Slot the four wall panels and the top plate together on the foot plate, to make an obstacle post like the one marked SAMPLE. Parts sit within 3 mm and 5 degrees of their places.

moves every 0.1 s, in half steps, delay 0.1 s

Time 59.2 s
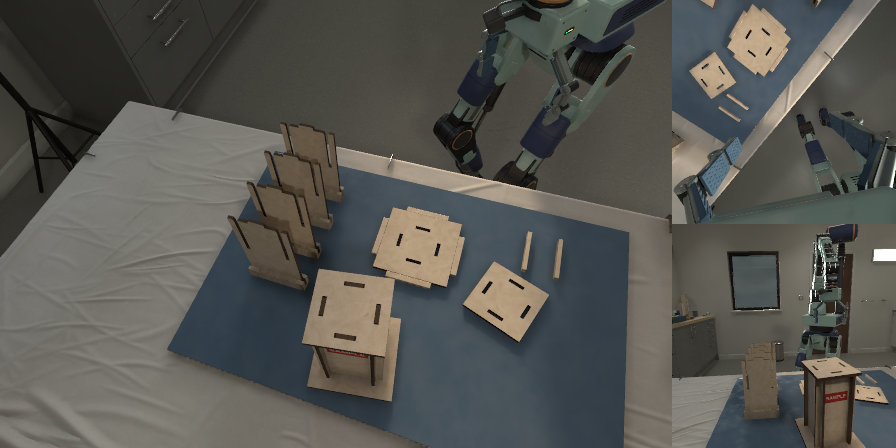C558 R567639396500600500443500582138e597517460

hold
B500499501
B502497502
B503494504
B505492506
B506489509
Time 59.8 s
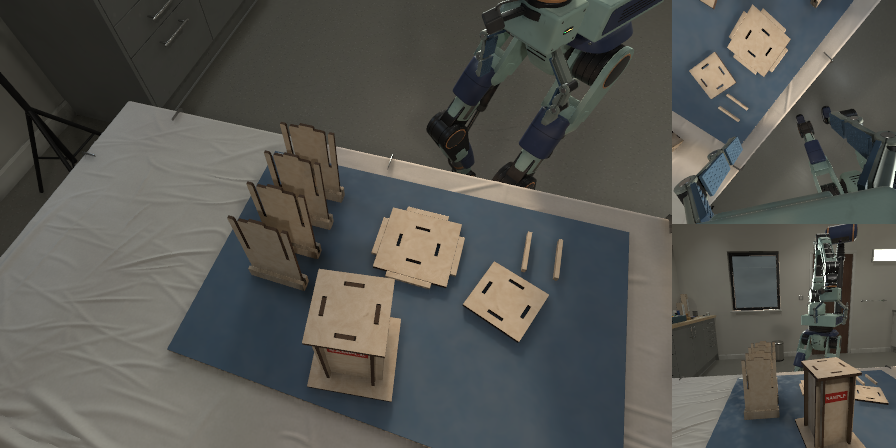C558 R566640397500600500443500582138e595517461

B508486511
B509483512
B511481514
B512478516
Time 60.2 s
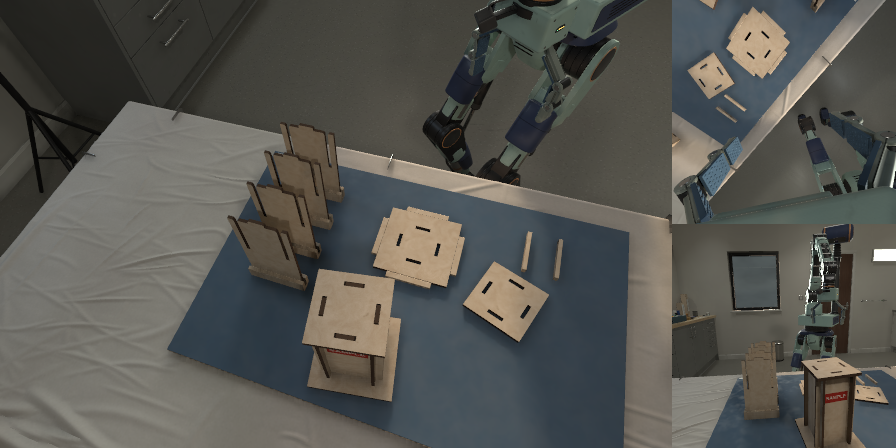C558 R562639399500600500440500580138e589517464

B514476519
B515474520
B516472521
B517470523
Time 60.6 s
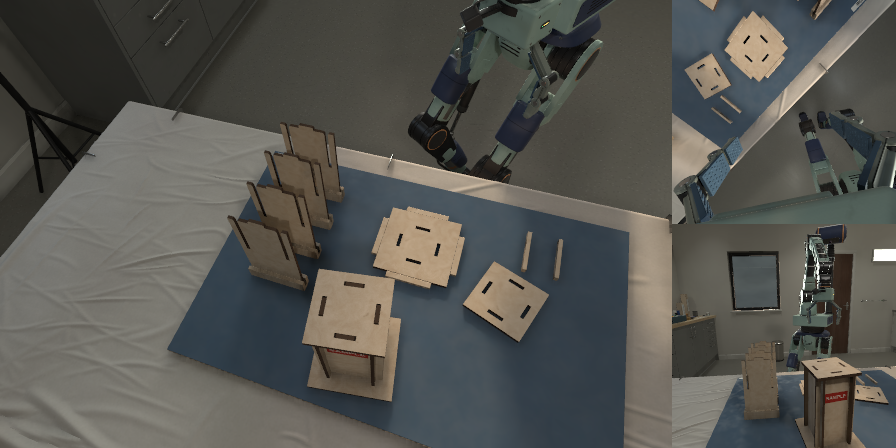C558 R557639401500600500435500576138e580517468

B518468524
B519466525
B519466526
B520465528
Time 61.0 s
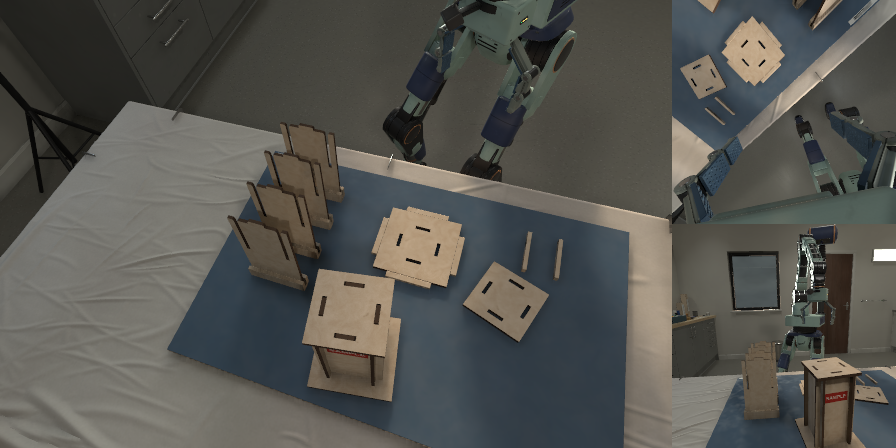C558 R550639404500600500430500571138e567517472

B521464528
B522463528
B522462529
B522462529
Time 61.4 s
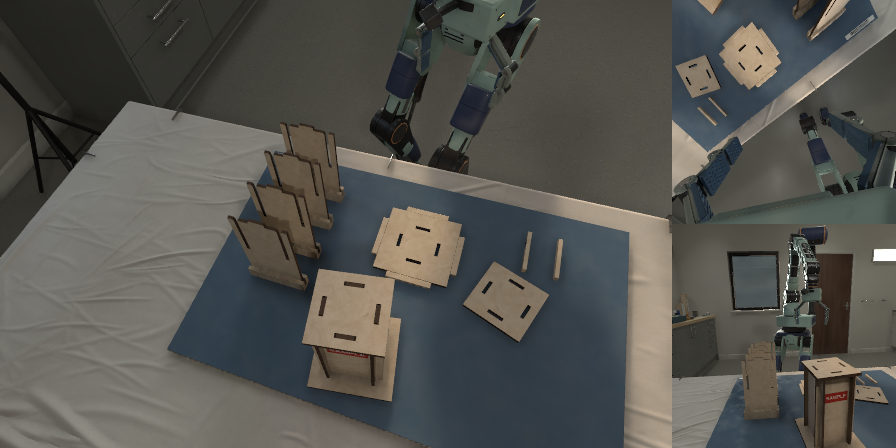C558 R541639406500600500424500565138e552517476

B522462529
B522461530
B522461529
B522462528
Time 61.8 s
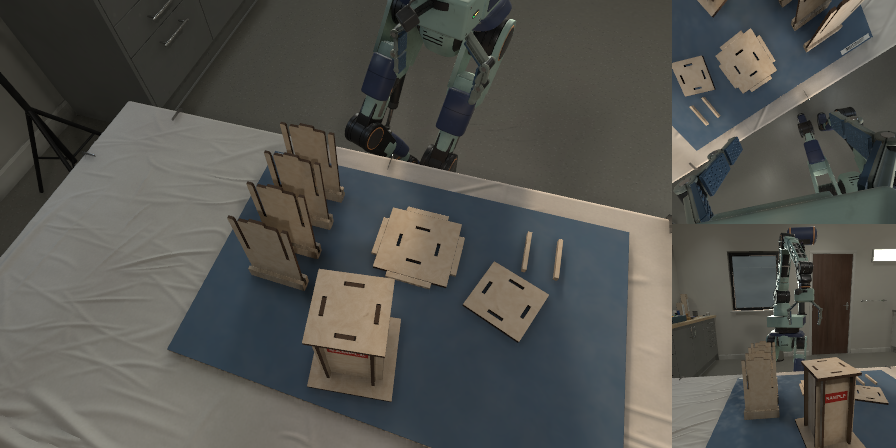C558 R532639408500600500418500558138e536517478

B521463528
B521464528
B520465527
B519466526
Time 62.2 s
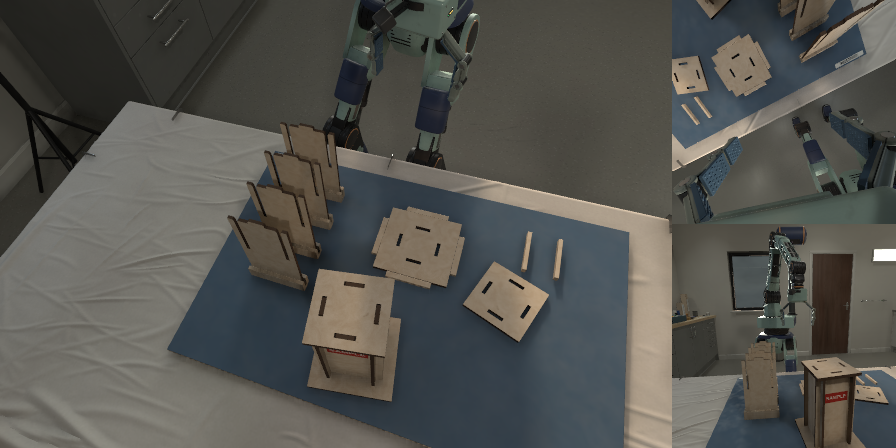C558 R523639408500600500414500550138e522517479

B519467525
B518469524
B517471522
B515473520
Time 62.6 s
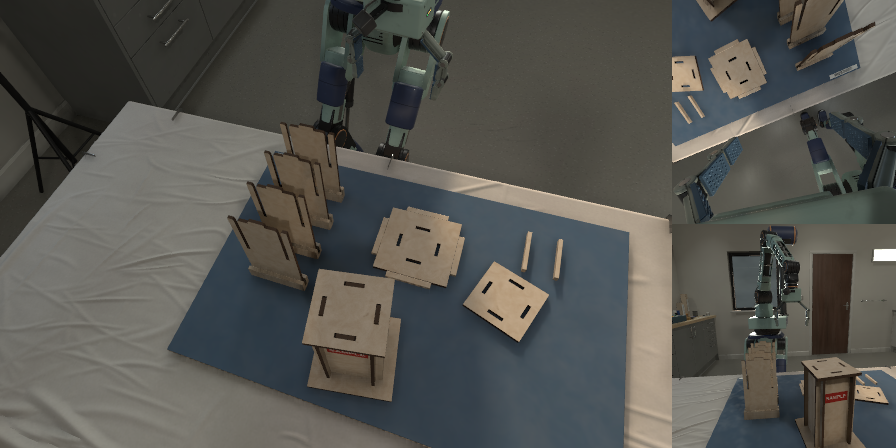C558 R515639408500600500410500544138e509517479

B514475519
B513476518
B512479516
B510481514
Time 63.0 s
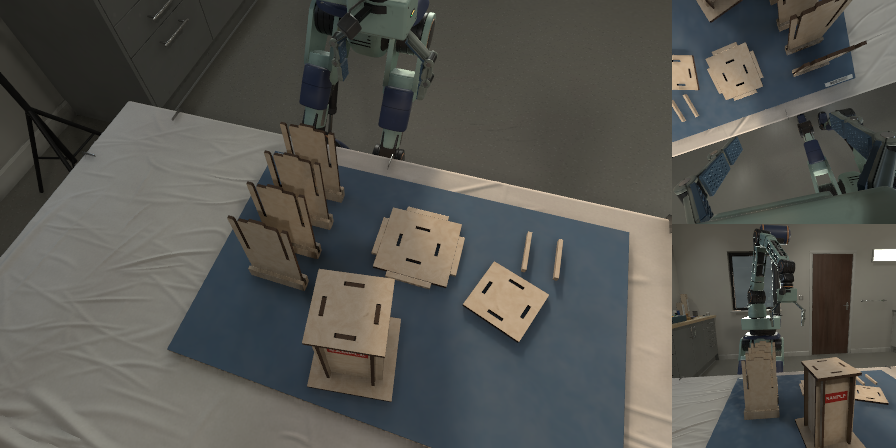C558 R509639408500600500408500538138e499517478

B509484512
B508487510
B506490508
B504492506
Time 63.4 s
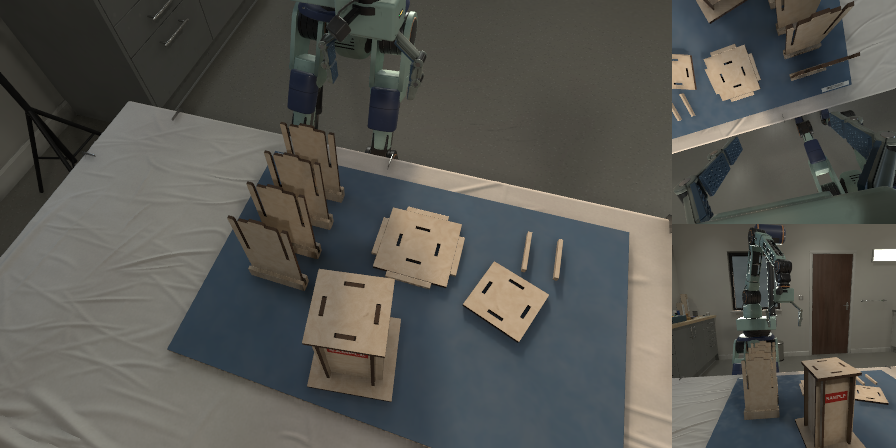C558 R505639408500600500406500535138e494517477

B502494504
hold
hold
hold
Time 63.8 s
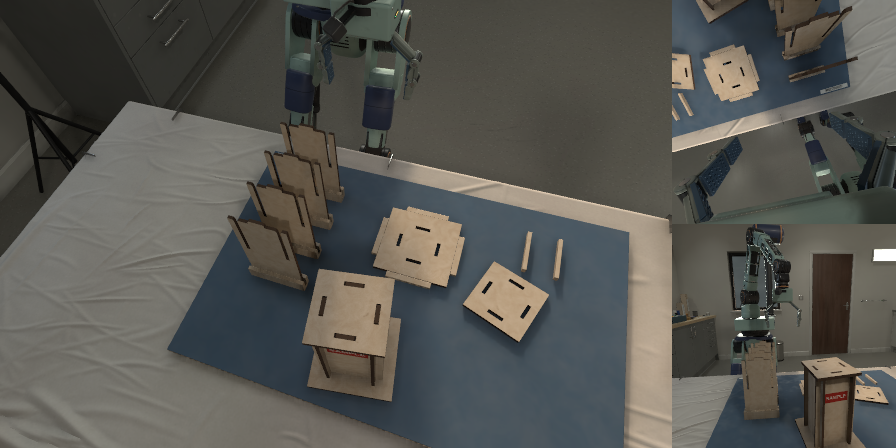C558 R504639408500600500406500534138e492517477

R492500491500508500495
R482500478500516500486
R472500466500524500500
R465500458500530500485
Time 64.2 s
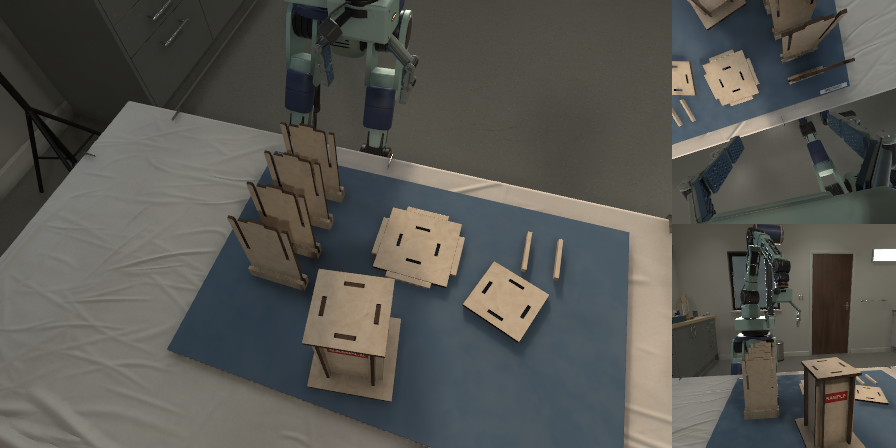C558 R502639404500600500409500542124e492518474

R463500455500532500500
R462502454500532500485
R463502455500532500500
R462500454500534500486
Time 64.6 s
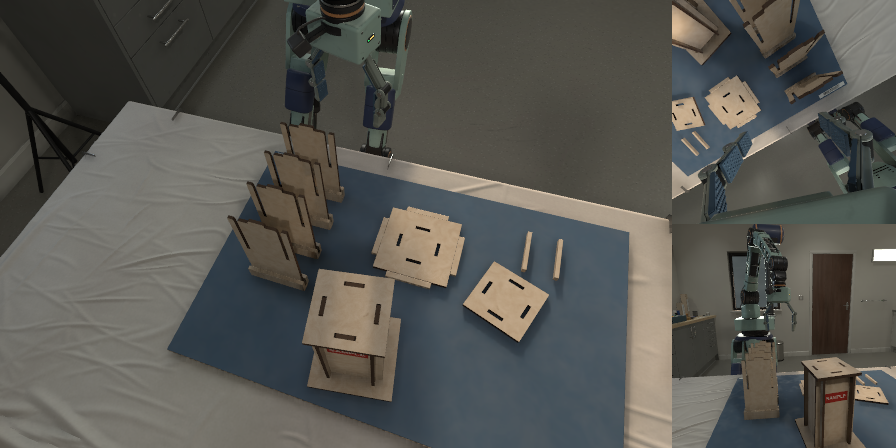C558 R493639394500600500422500563104e491522467

R463498455498534501500
R462500454498534501487
R463500455500532500500
R463500455500532500491
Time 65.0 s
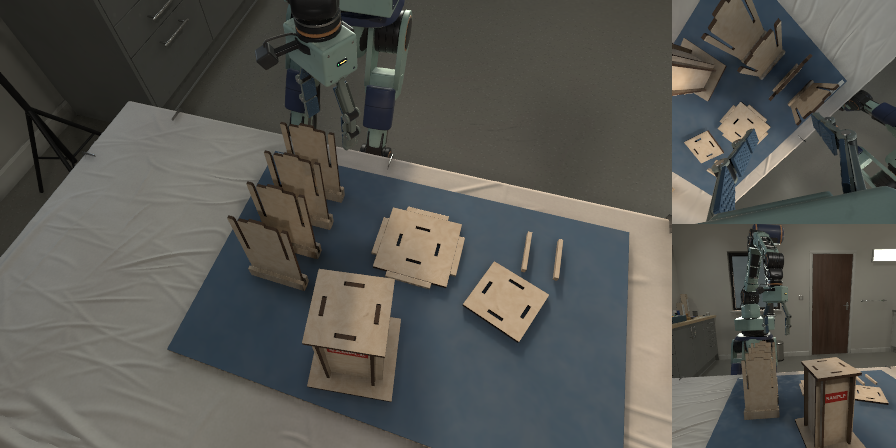C558 R485639384500600501441500581085e490527459

R472500466497526500500
R480500475497518500500
R490500488498508501500
hold
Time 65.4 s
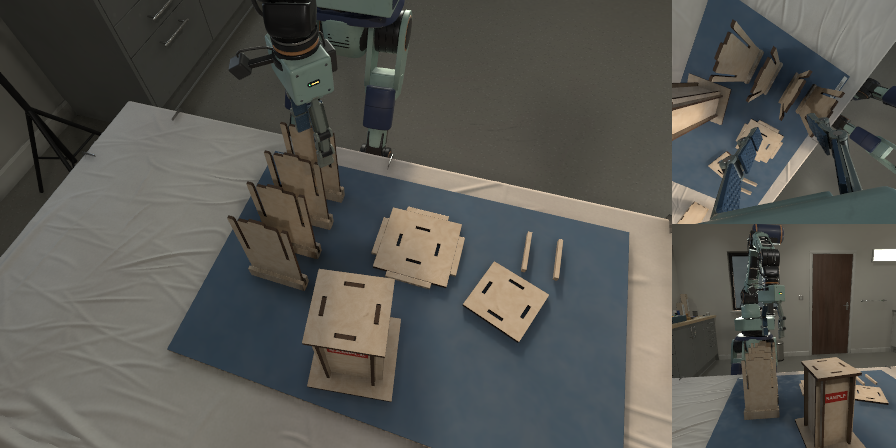C558 R479639377500600500456500590080e489530455

hold
R500500500500500500500
hold
R499500498500502500497
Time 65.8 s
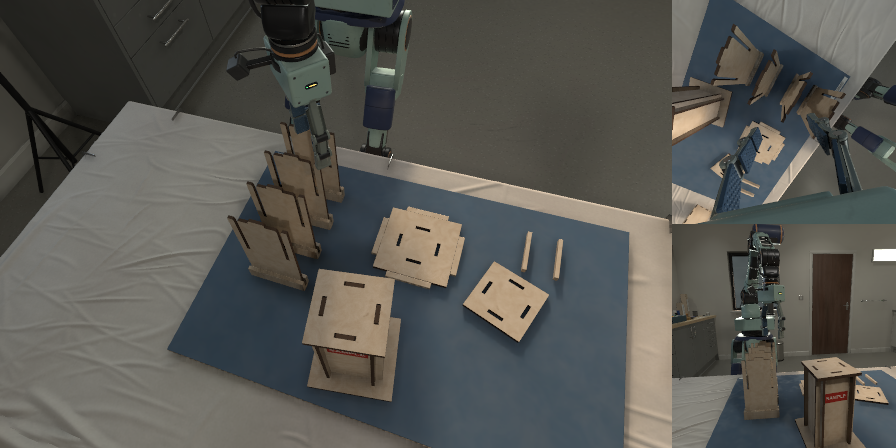C558 R479639377500600500456500590080e489530455

R495500497500506500500
R490502491500512500493
R483506486500520500500
R477506482500526500493
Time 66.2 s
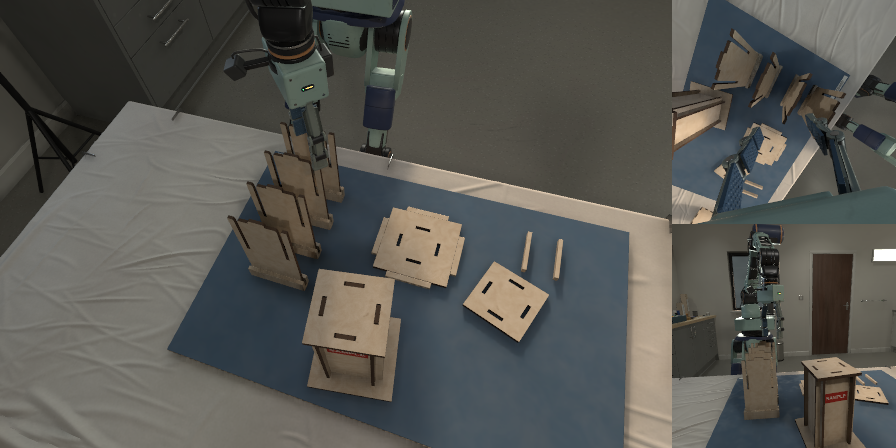C558 R477640375500600500463500593071e489532453

R476506481500530500500
R476506481500530500493
R475508479500528500500
R475506479498528501493
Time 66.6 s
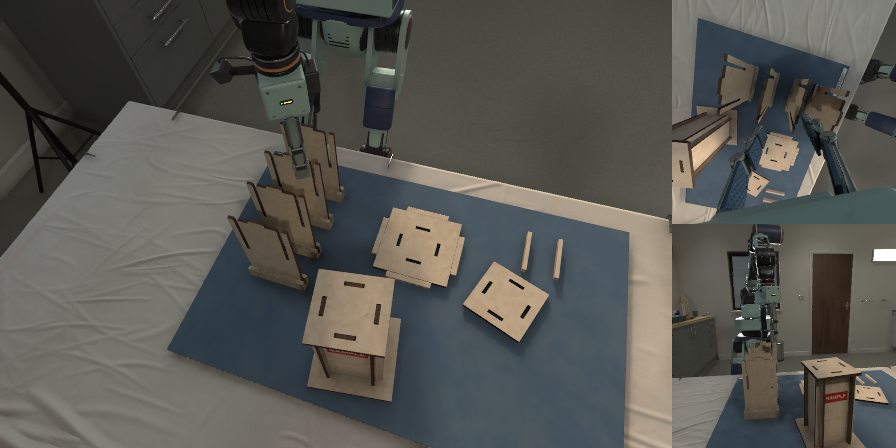C558 R472641371500600500484500599058e488536449

R476506481498528501500
R479506481500528500492
R478508479500530500500
R475508479500530500493
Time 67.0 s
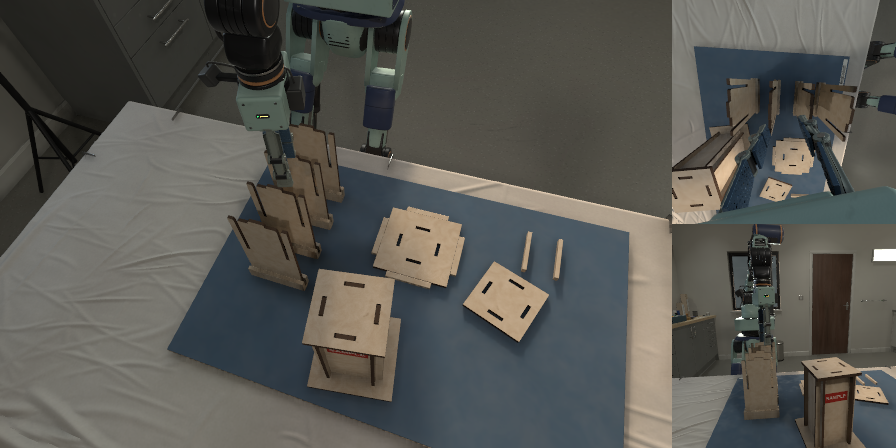C558 R466642366500600500506500600045e487540445

R475506479499528498500
R475506479497528500496
R480506485498522501500
R488504489500516500500
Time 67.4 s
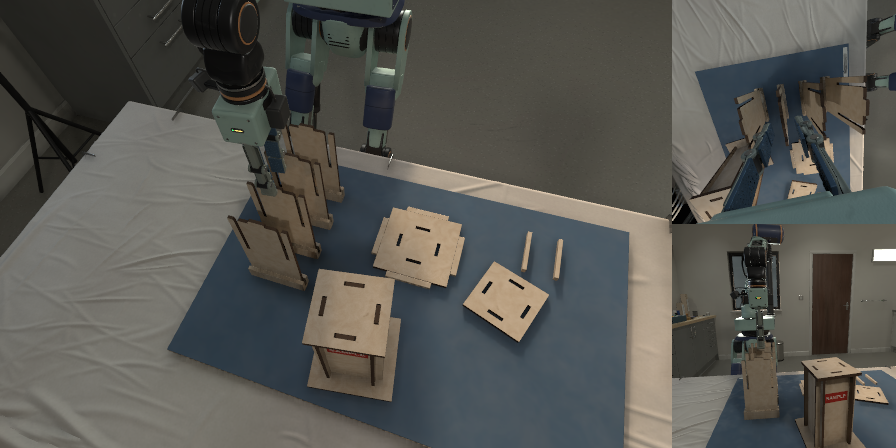C558 R461644362500600500528500596036e485544441

R495500494500508500500
hold
R500500500
hold
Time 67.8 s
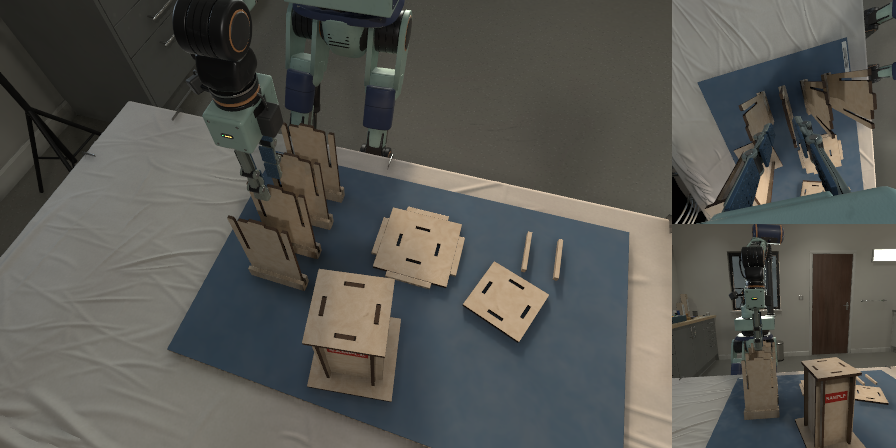C558 R459644361500600500533500595036e485545441

R500502500
R503506503
R504512507500500500495
R505520509
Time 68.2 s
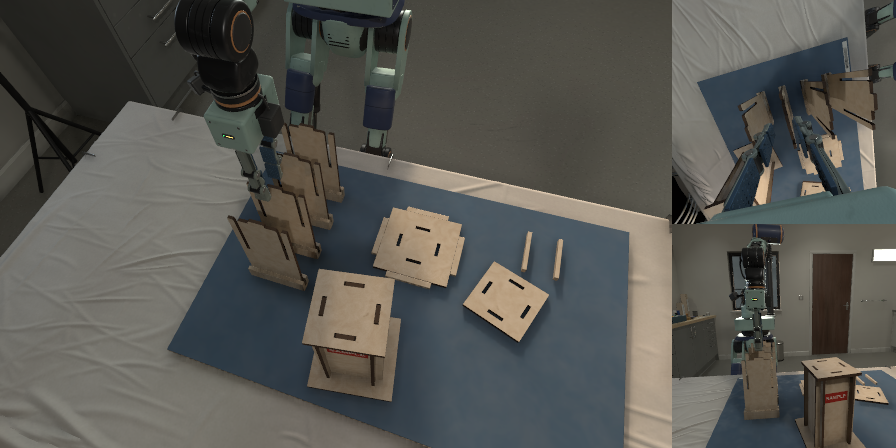C558 R460646362500600500533500595034e485545441

R505528506498498501493
R504532505
R501532502500500500496
R500532500
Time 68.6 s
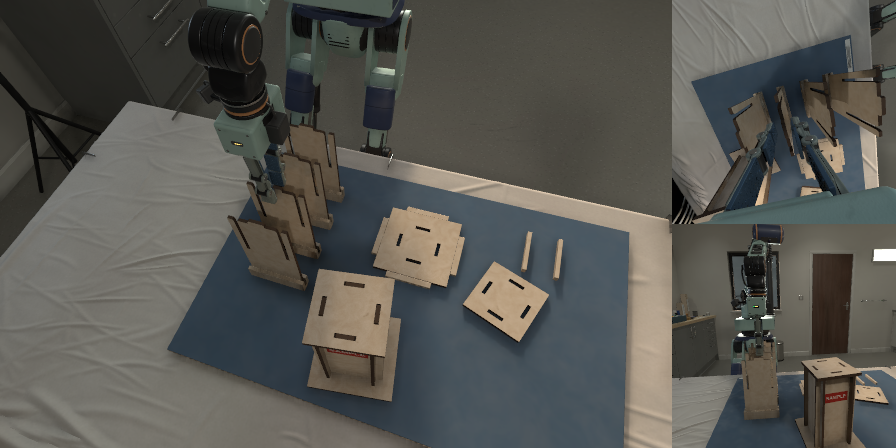C558 R461652363500600500532500595023e486546440

R500530500
R501526502
R501518502
R500508500
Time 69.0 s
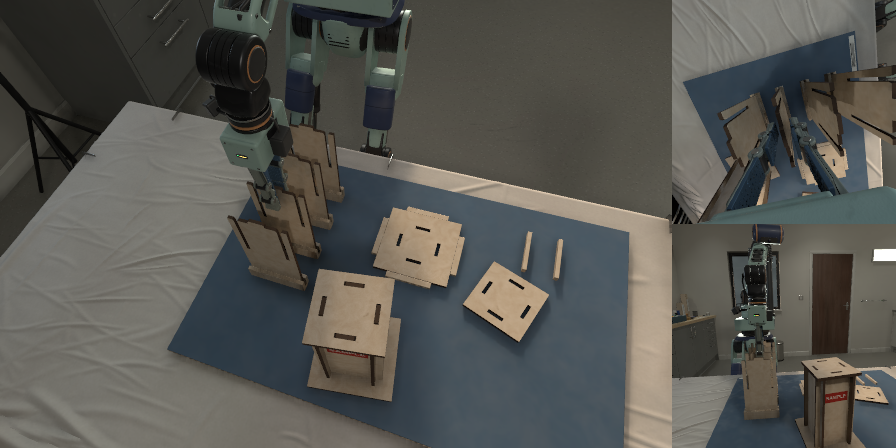C558 R461658363500600500532500595023e486549438

hold
hold
R500500500500500500477
hold
hold
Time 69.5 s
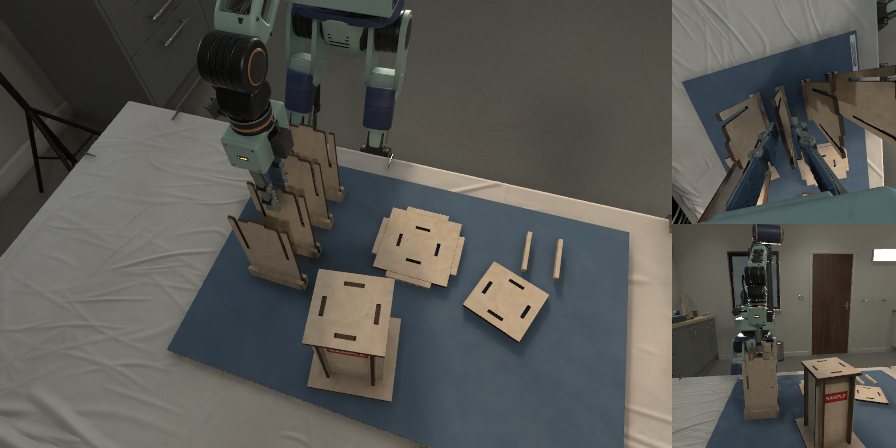C558 R461658363500600500532500595017e486549438

hold
hold
hold
hold
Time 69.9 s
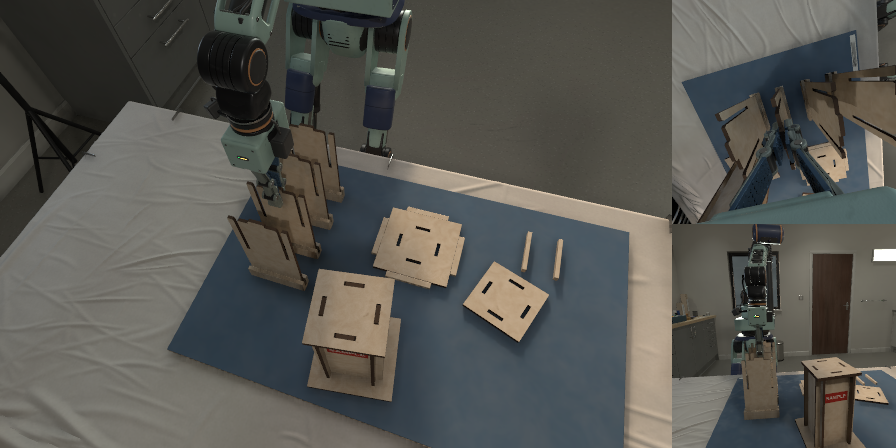C558 R461658363500600500532500595005e486549438

hold
R500494500
R500486500
R499478498
R500476500
R500474500
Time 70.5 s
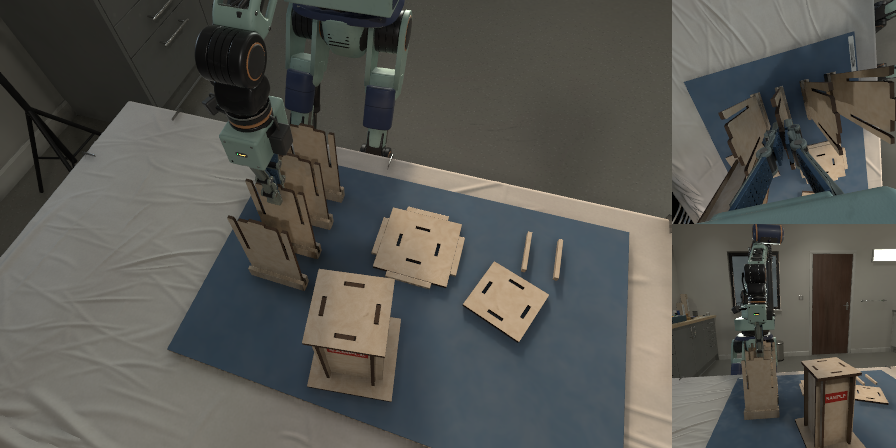C558 R461655363500600500532500595005e486547439

R500474500
R500474500
R500474500
R500478500
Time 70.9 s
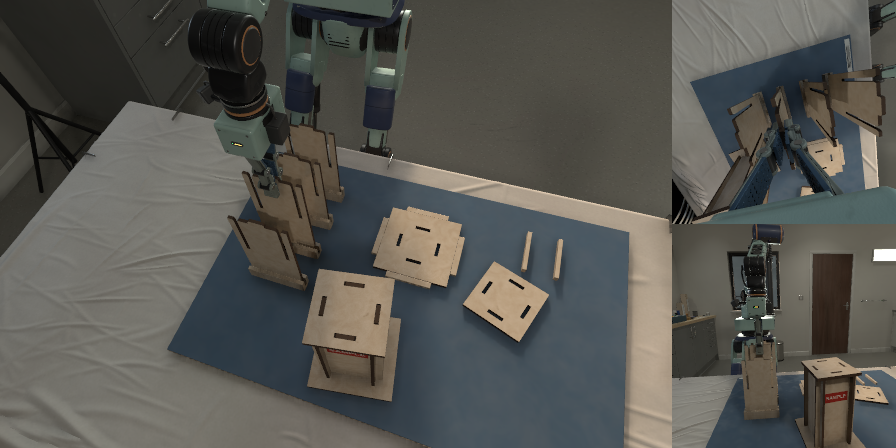C558 R461648363500600500532500595005e486545441

R502486499
R512492495
R526496491
R544496487
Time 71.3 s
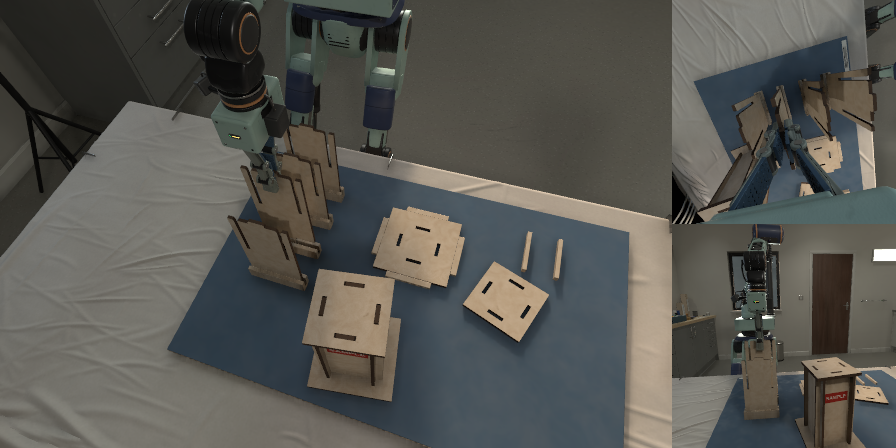C558 R462646362500600500532500595005e487545441

R554496484
R560498481
R560500479
R560500481
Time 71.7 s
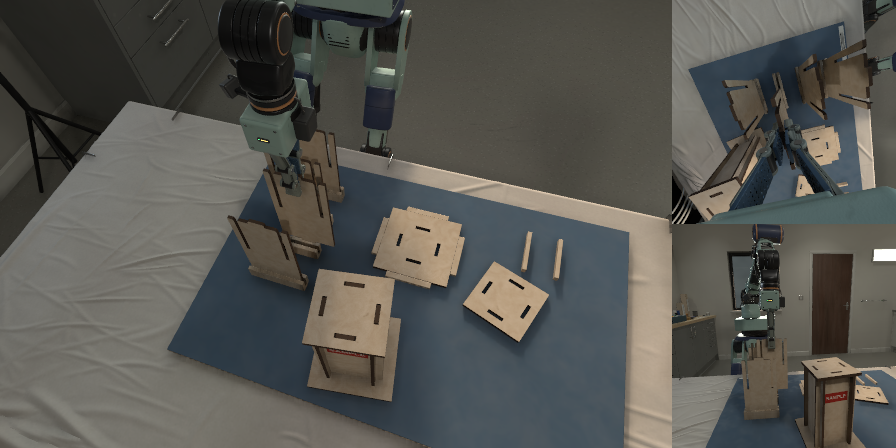C558 R474646358500600500532500595005e493547440

R562500484
R561500486
R561500489
R559500495
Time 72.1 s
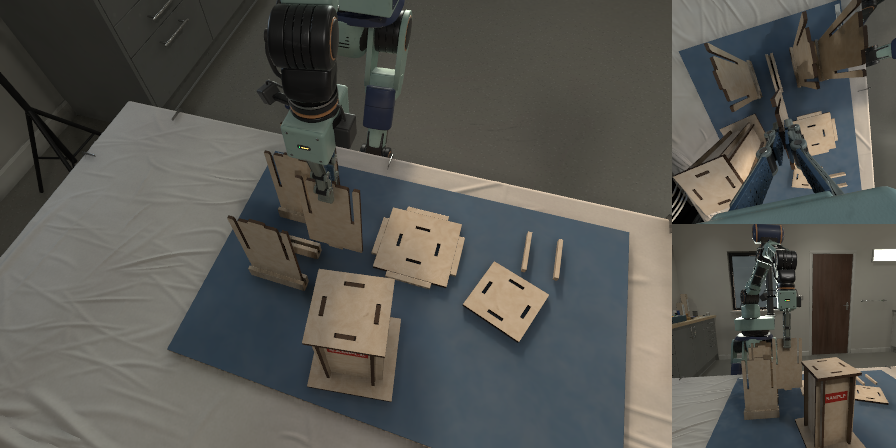C558 R488646355500600500532500595005e499549439

R562500503
R561500511
R561500520
R557502525
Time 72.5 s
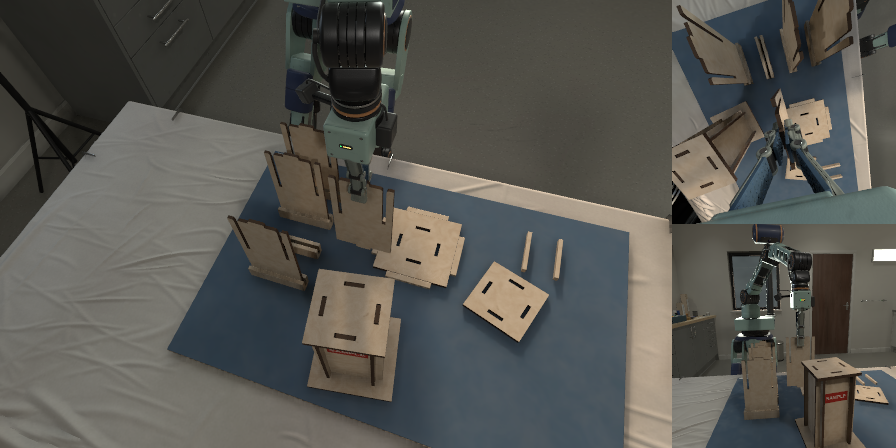C558 R502646356500600500532500595005e505548441

R556502526
R556504526
R554502528
R554504528
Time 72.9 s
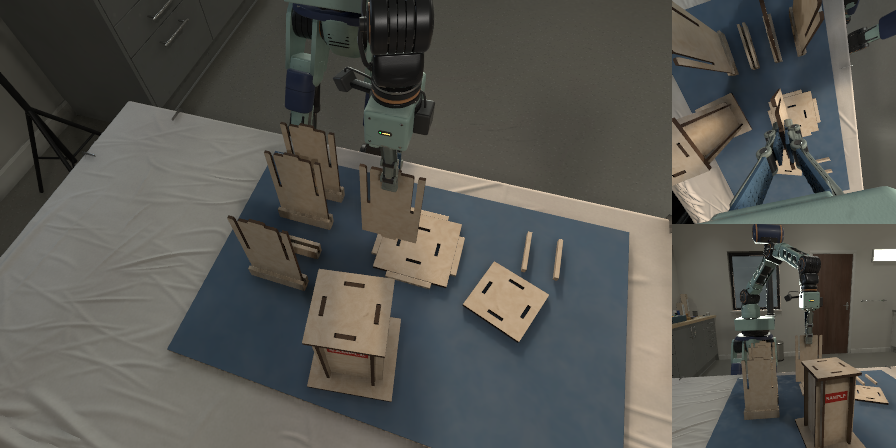C558 R514647362500600499532501595005e511545446

R557508528
R554514528
R549520527
R535524520
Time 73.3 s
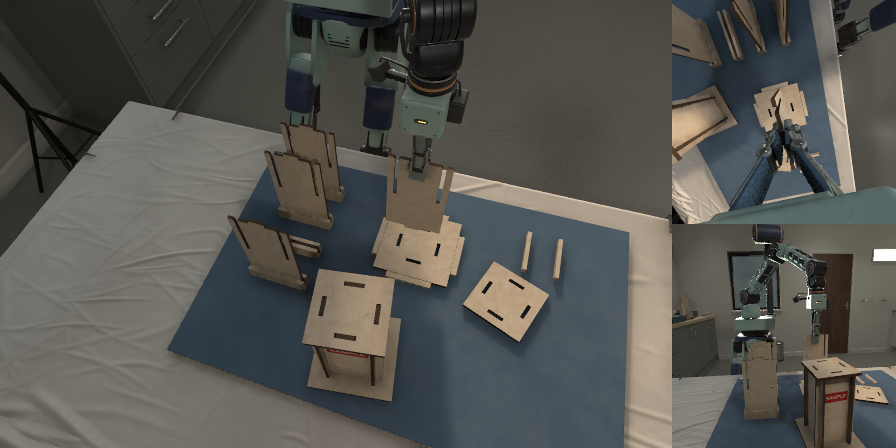C558 R526650368500600500532501595005e517544449

R519522510
R508514504
hold
R500500500
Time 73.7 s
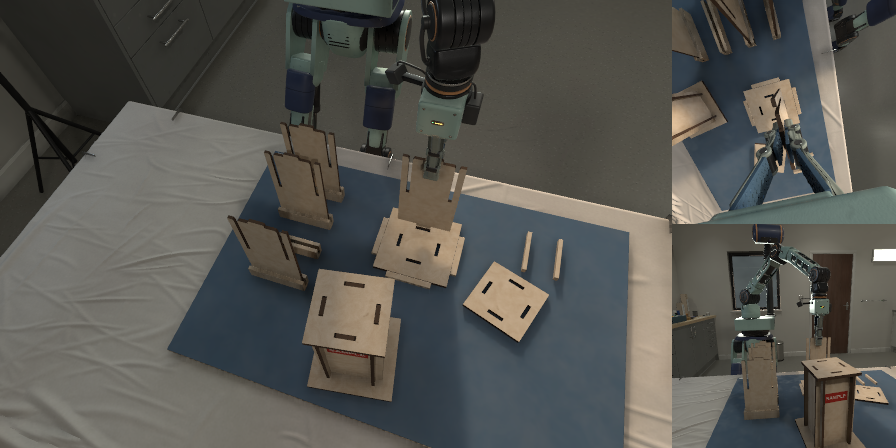C558 R530653370500600500532500595005e518544449

hold
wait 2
R500502500
R498506501
R498510501
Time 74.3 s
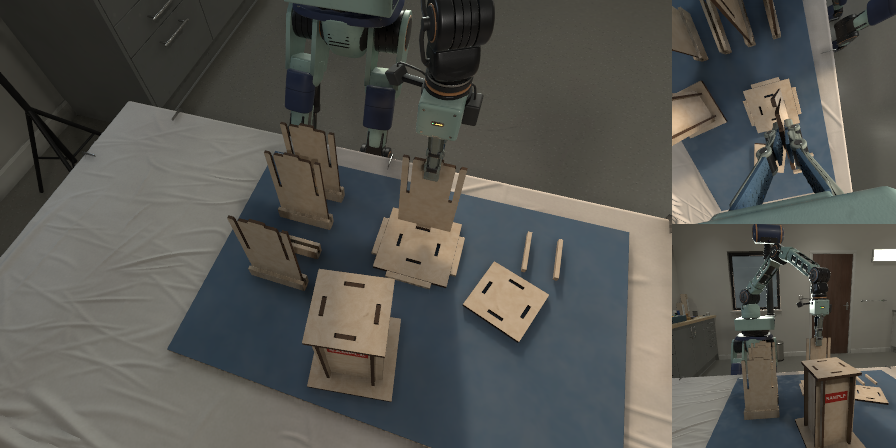C558 R530654370500600500532500595005e518545449

R498510501
R500508500
R500506500
R500504500
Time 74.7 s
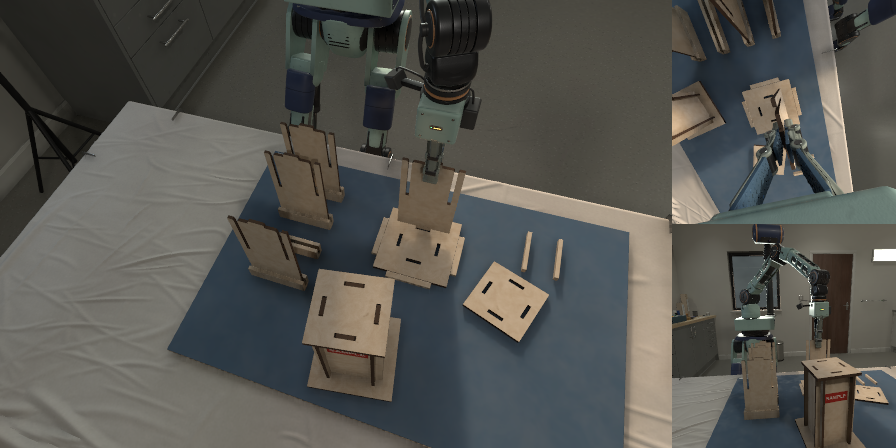C558 R529656371500600500532500595005e518545449

R500504500
hold
R500502500
R500502500
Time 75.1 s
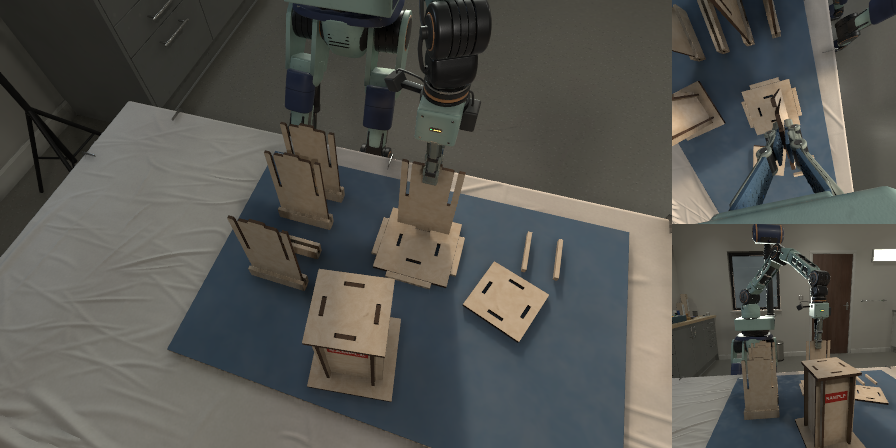C558 R529657371500600500532500595005e518546448

R500504500
hold
R500502500
R500502500
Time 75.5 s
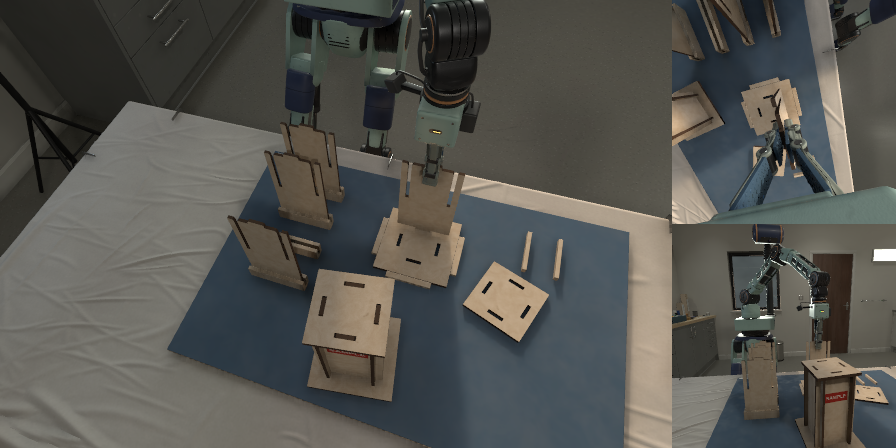C558 R530658371500600500532500595005e519546448

R500502500
R500502500
R500504500
hold
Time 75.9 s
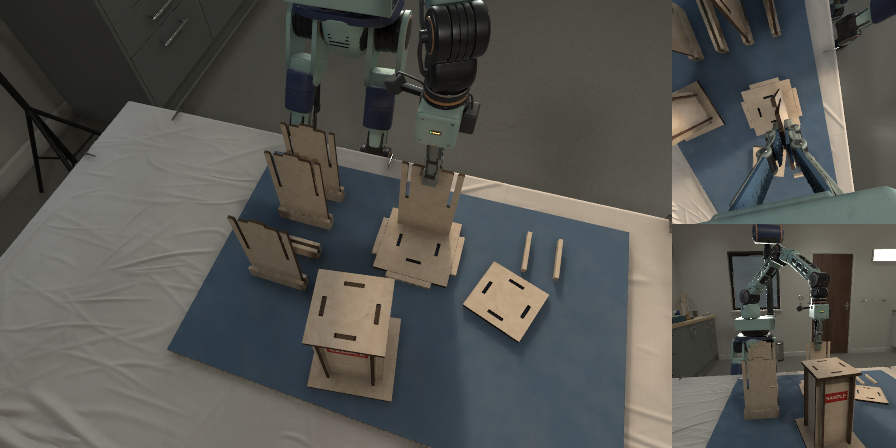C558 R530658370500600500532500595005e519546448

R500502500
R500502500
hold
hold
R500504500
R500506500
hold
R500508500
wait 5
R500506500
R500504500500500500518
R500502500
